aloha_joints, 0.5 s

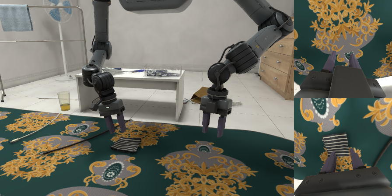R joints -16 10 -16 97 -48 -65 -112, 266 -99 213, 1 24 -97, -6 -97 -24, 44. L joints -4 48 -34 107 -59 -50 77, 281 279 258, 8 -3 -100, -42 -91 0, 44. Torso joints 8. Base. Camera 977 233 584, -92 -26 -29, -27 96 -1
[-0.074, 0.846, -0.587, 1.873, -1.025, -0.869, 1.341, 0.46, -0.286, 0.180, -0.280, 1.686, -0.834, -1.137, -1.960, 0.47, 0.008, 0.000, 0.000, 0.000]

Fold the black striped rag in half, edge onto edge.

[-0.077, 0.848, -0.587, 1.874, -1.023, -0.867, 1.341, 0.46, -0.183, 0.225, -0.552, 1.696, -0.604, -1.394, -1.902, 0.47, 0.008, 0.000, 0.000, 0.000]
